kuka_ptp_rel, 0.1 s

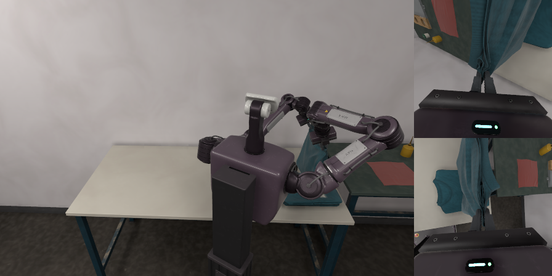R joints 147 38 -121 118 -75 13 130, 501 -186 390, 45 -11 -89, 47 -82 34, 7. L joints 74 -16 -11 50 -72 -83 -49, 700 -72 388, 55 -22 -81, -44 74 -50, 6. Torso joints 767. Base. Camera -770 -356 1123, 71 49 -50, 56 -83 -3

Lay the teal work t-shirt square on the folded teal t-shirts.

R: PTP_REL {A1 -0.04, A2 -0.10, A3 0.01, A4 -0.07, A5 0.01, A6 0.01, A7 0.02}
R: GRIP(4.1)
L: PTP_REL {A1 0.00, A2 0.05, A3 0.00, A4 -0.02, A5 0.02, A6 0.06, A7 -0.04}
L: GRIP(5.0)
SET_base({forward 15.2, left -23.0, turn_left 0.00})
